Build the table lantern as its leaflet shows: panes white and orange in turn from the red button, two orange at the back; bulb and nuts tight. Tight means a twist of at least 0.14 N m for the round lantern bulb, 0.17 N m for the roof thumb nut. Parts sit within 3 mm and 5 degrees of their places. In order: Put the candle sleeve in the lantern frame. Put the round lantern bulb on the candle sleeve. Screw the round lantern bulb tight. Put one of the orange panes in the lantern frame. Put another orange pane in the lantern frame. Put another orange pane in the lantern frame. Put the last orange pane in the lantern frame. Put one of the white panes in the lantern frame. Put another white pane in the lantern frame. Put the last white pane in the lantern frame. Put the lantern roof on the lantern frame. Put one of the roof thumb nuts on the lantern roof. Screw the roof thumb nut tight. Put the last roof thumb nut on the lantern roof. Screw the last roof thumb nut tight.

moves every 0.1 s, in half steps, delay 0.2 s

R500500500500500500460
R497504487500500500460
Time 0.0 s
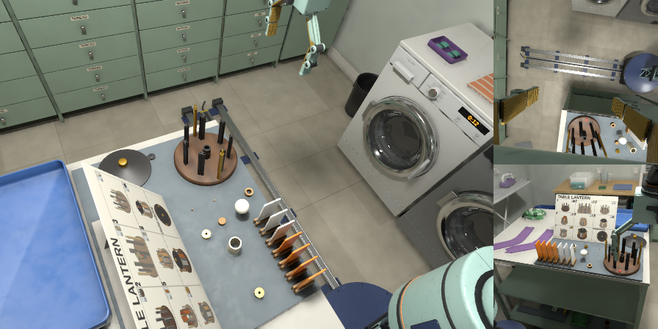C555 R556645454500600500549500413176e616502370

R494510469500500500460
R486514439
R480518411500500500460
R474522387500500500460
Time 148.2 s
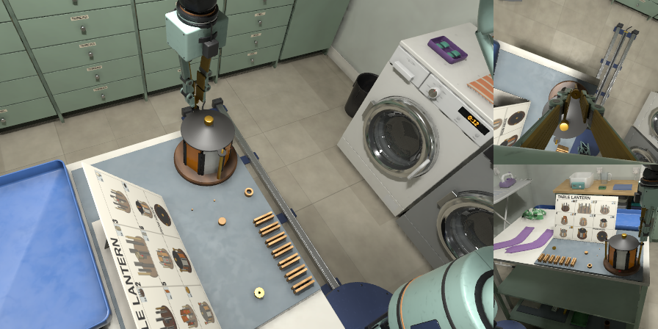C555 R492662418500600500574500567024e577522357

R501510498
R500512500
R500512500
R501512498
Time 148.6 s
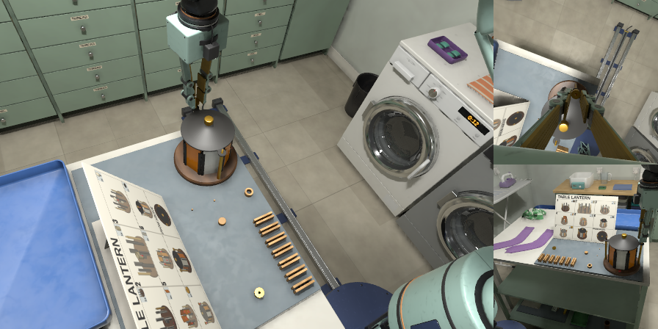C555 R493663418500600500574500567024e577522357

R500500500
hold
hold
hold
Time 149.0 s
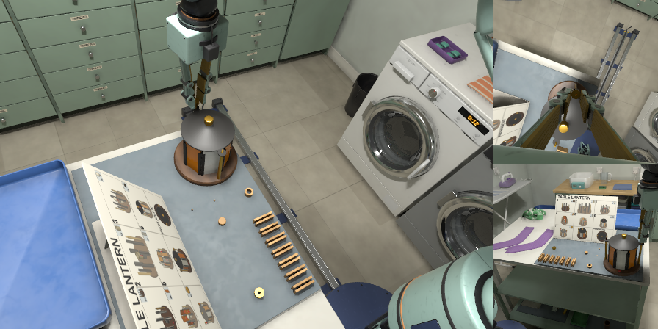C555 R492663418500600500574500567024e577522357

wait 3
R500496500
R501494498
R501494498
hold
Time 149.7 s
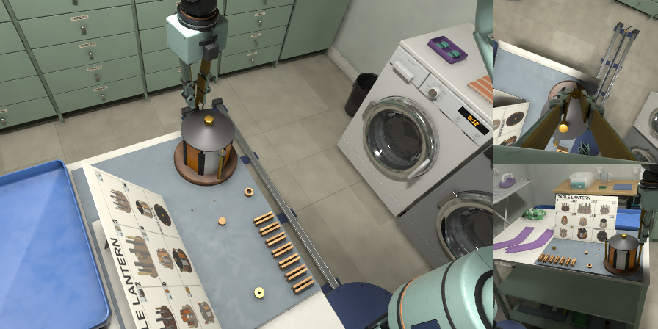C555 R493663418500600500574500567024e577522357

R501502498
R501506498
R500508500
R500510500
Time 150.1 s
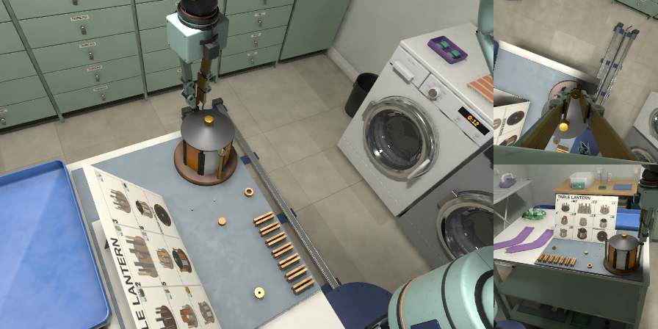C555 R493663418500600500574500567024e577522357

R500510500
R500510500
R500506500
hold
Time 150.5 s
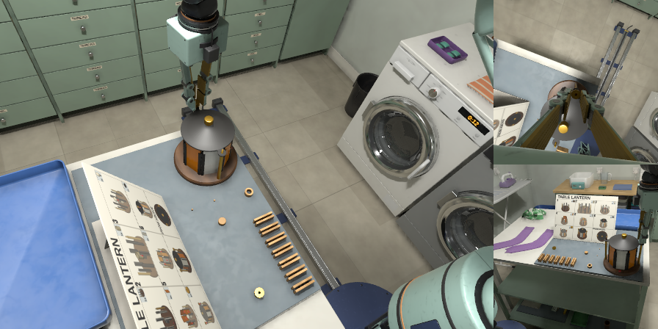C555 R493665418500600500574500567024e576523357

hold
R498500499500534500500
R498500499500568500500
R498500499500580500500
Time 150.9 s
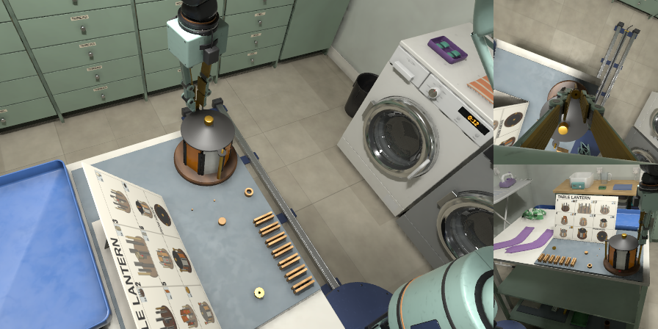C555 R493666418500600500574500567024e576523358

R498500499500578500500
R498500499500578500500
R500502500500578500500
R500502500500580500500
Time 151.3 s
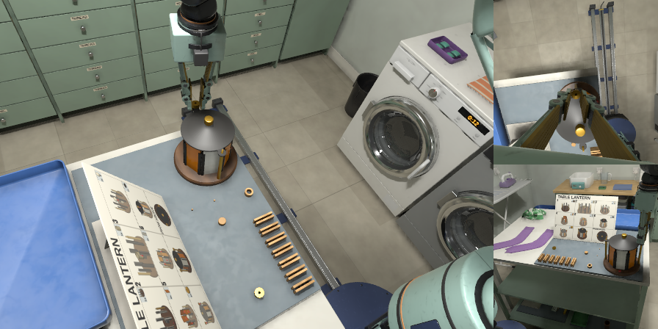C555 R492666418500600500599500517024e576523357

R499502502500580500500
R499502502500578500500
R499502502500578500500
R500502500500580500500
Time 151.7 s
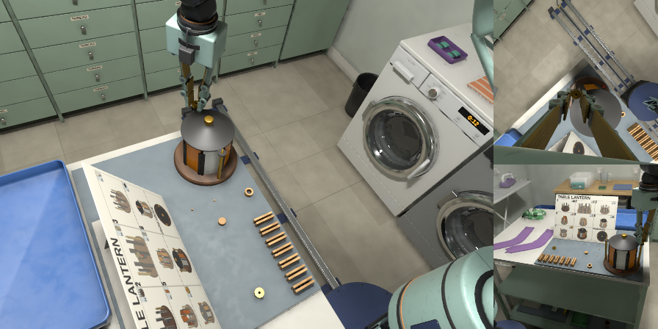C555 R492666418500600500590500456024e576523357

R500502500500580500500
R502502501500580500500
R502502501500580500500
R502502501500580500500
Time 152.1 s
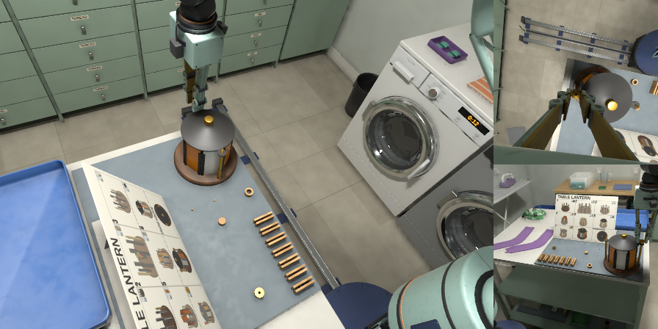C555 R492666418500600500548500412024e576524358

R503502500498578499500
R503502500498578499500
R504502501500580500500
R504502501500580500500
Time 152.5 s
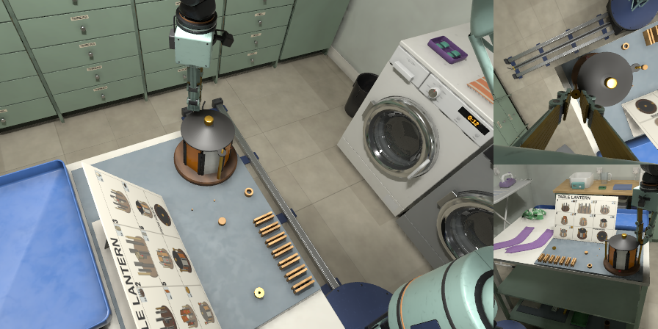C555 R492666419500600500488500401024e576524358

R503502500500580500500
R503504500498580499500
R503504500498580499500
R503504500498578499500
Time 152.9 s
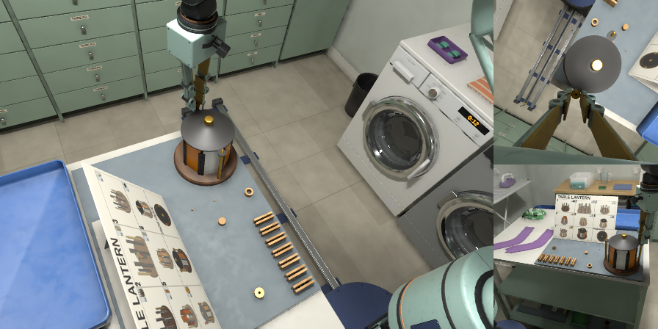C555 R492666419499600500433500426024e576524358

R503504500500578500500
R503502500500580500500
R503502497500580500500
R501502498500580500500
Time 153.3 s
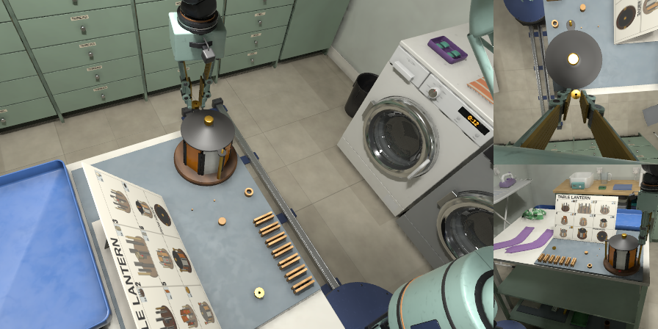C555 R493666419500600500402500479024e576524358

R501502498500578500500
R501502498498578499500
R500502497498580499500
R500504497500580500500
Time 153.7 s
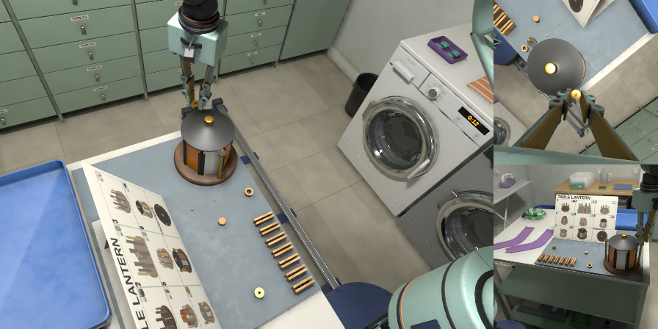C555 R493666419500600500408500539024e576523358

R501504498500580500500
R501504498500578500500
R501504498500578500500
R500504497500580500500
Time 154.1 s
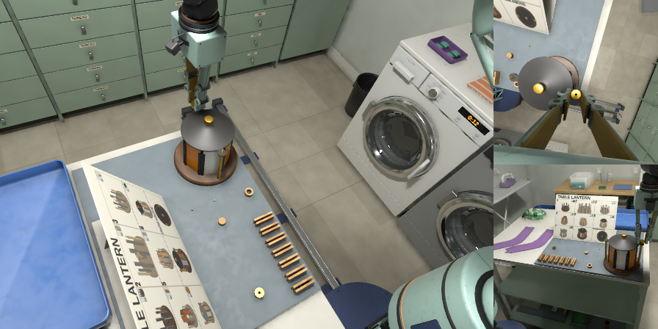C555 R493666419500600500448500586024e576523358

R500504497500580500500
R498504499500580500500
R498504499500568500500
R500504500500538500500
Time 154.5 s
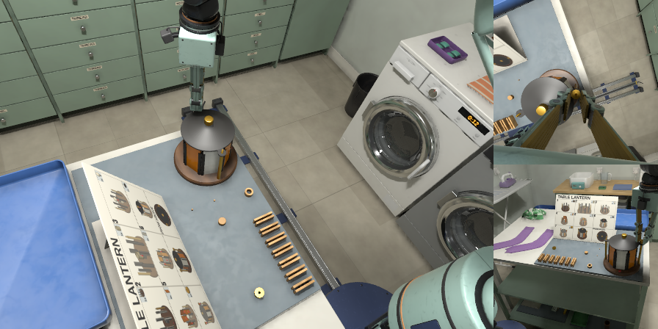C555 R493666418500600500508500600024e577523358

hold
hold
R500500500
hold
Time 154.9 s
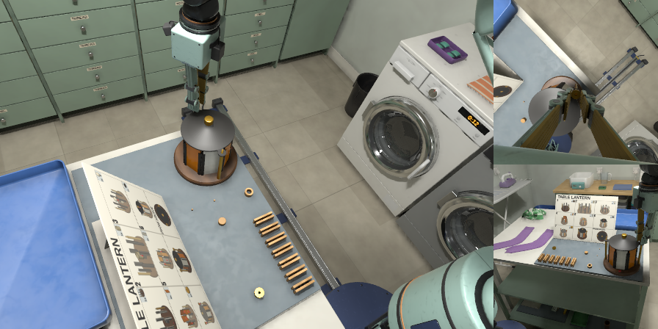C555 R493666418500600500539500592024e577523358

hold
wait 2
R500502500500468500514
R500502500500432500507
R500502500500420500500
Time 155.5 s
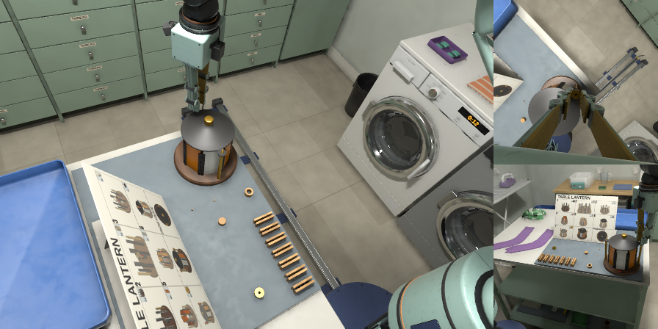C555 R493666418500600500536500593024e577523358

R500502500500420500500
R500500500500420500500
R500500500500420500500
R500500500500420500500
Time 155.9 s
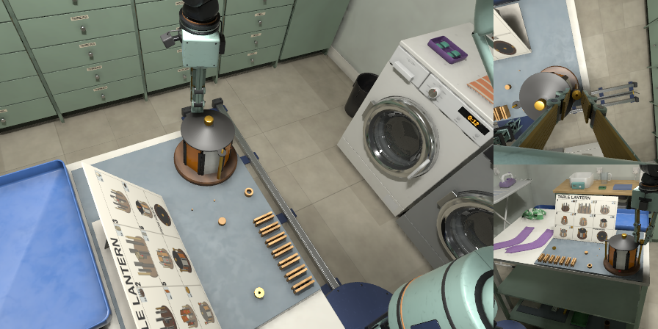C555 R493666418500600500476500597031e576523358

R500500500500420500500
R500500500500422500500
R500500500500422500500
R500500500500420500500
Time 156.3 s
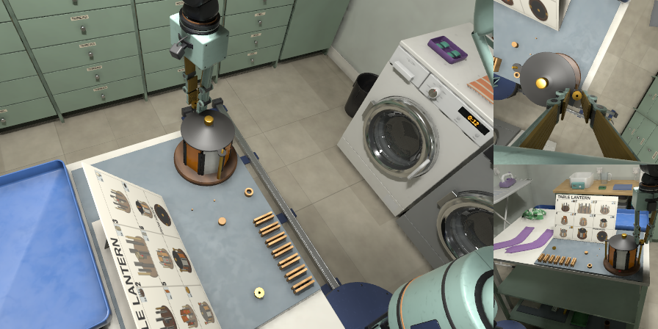C555 R493666418500600500424500565031e577523358

R500500500500420500500
R500500500500420500500
R502502501500420500500
R500500500500422500500
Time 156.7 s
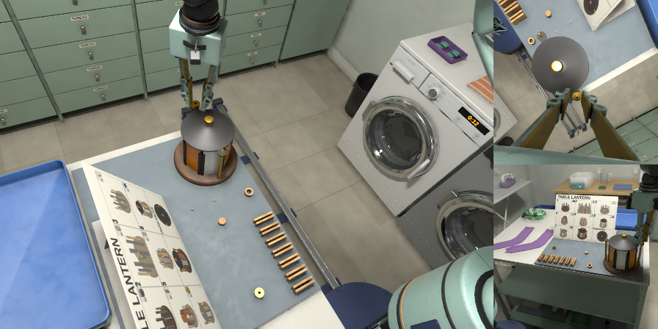C555 R493666418500600500400500509031e576523358

R500500500500422500500
R500500500500420500500
R500500500500420500500
R500500500500422500500
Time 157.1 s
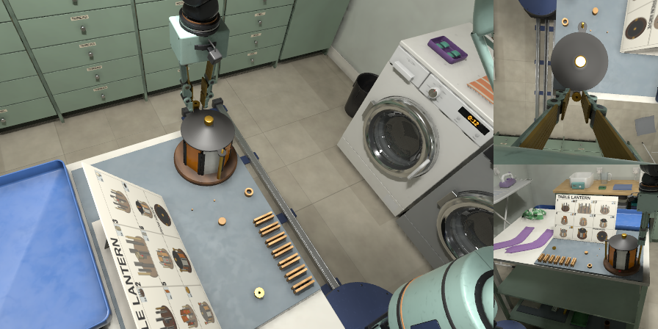C555 R494666419500600500414500449031e576523358

R500498500500422500500
R500500500500420500500
R500500500500420500500
R500500500500420500500
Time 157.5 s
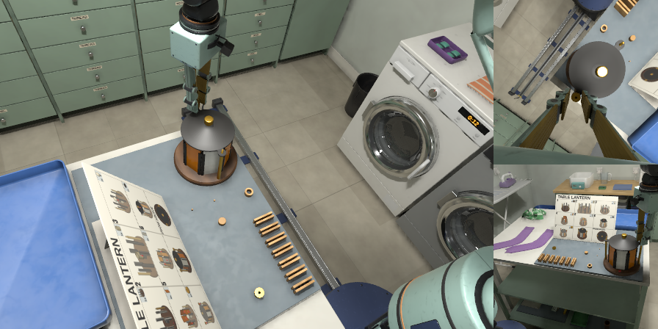C555 R493666419500600499459499409031e576523358

R499498502500420500500
R500500500500420500500
R500500500500422500500
R500500497500422500500
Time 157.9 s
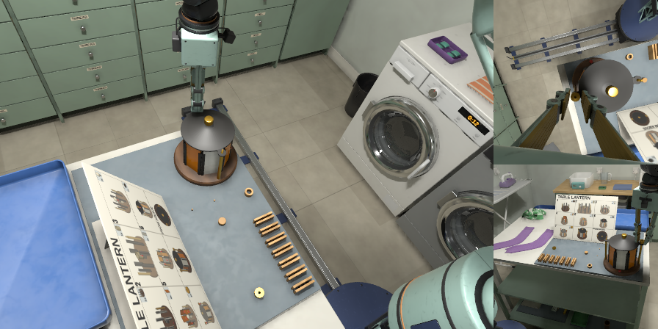C555 R493666419500600499520499402031e576523358

R500500497500420500500
R498502499500420500500
R500500500500422500500
R500500500500422500500
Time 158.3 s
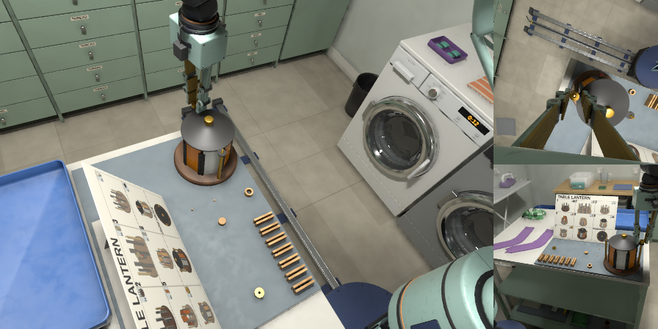C555 R493666418500600500573499432031e576523358

R500498500500420500500
R500500500500420500500
R500500500499420502500
R500500500499422502500
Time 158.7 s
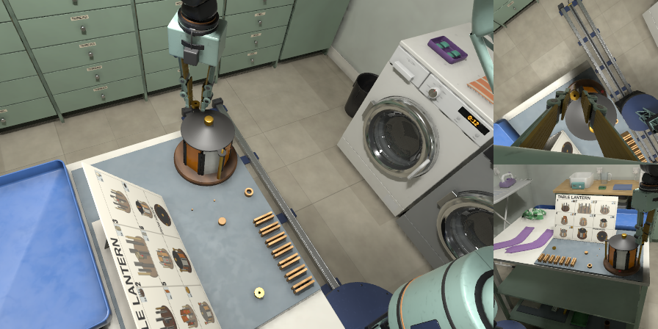C555 R493666418501600500599499487031e576523358

R500500500500422500500
R500500500500420500500
R500500500500430500500
R500500500500462500500
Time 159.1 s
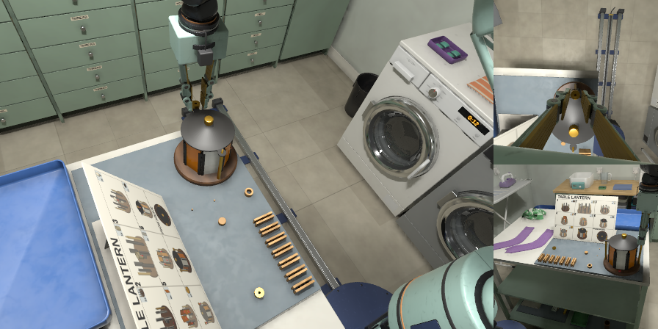C555 R493666418500600500588500547031e576523358

hold
hold
R500502500500502500487
R497502500500506500500
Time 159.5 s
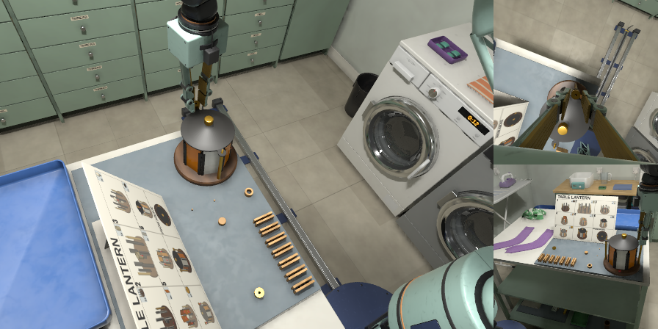C555 R493666418501600500574500567031e576523358

R497502500500534500500
R500500500500564500500
R502500501500578500500
R502500501500582500494
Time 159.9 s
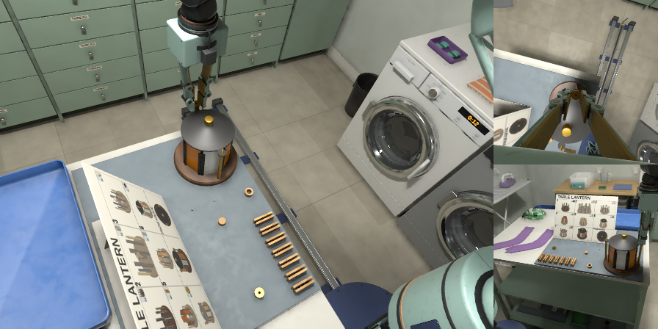C555 R493666418501600500585500553024e576524358

R500500500500582500500
R502500501500580500500
R503500500500580500500
R504500501501580498500
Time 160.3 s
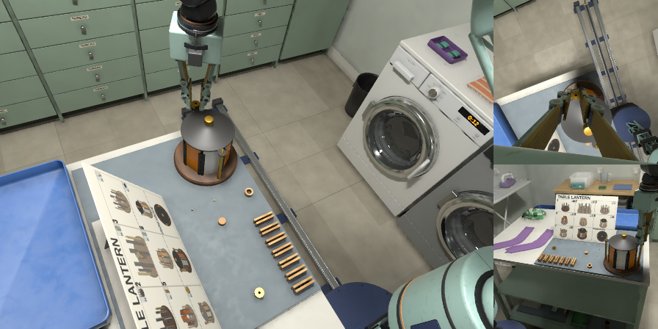C555 R492666418500600499600500493024e576524358

R504498501501580498500
R506498499500580500500
R504498498500580500500
R504500498498580499500
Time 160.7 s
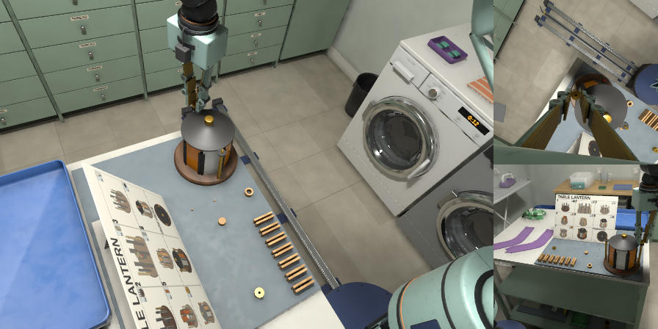C555 R492666419500600500577500436024e576523358

R503500497498580499500
R503500497498580499500
R504500495498578499500
R503500497498580499500
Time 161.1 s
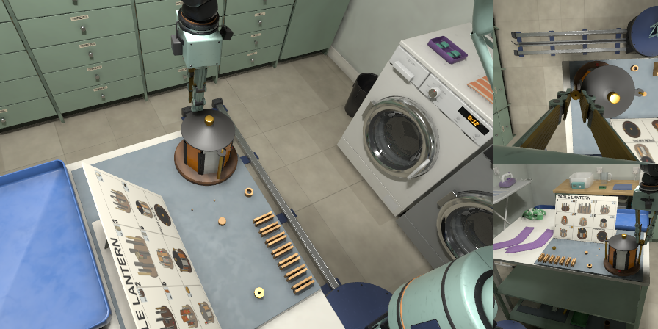C555 R493666419499600500526501403024e576523358

R503500497498580499500
R501500496497580500500
R501498496497580500500
R501500496498580499500
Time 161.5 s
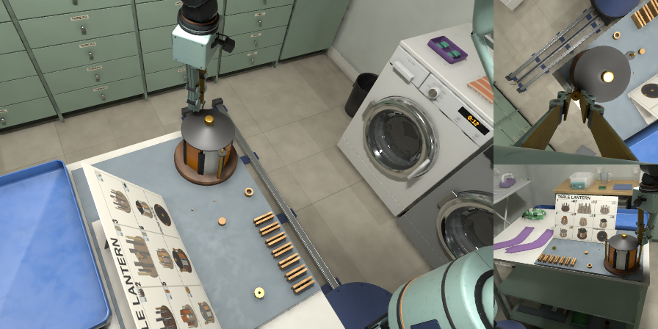C555 R493666419500600501465501406022e576523358

R501500496498580499500
R501500496497578500500
R501500496497578500500
R501500496498580499500
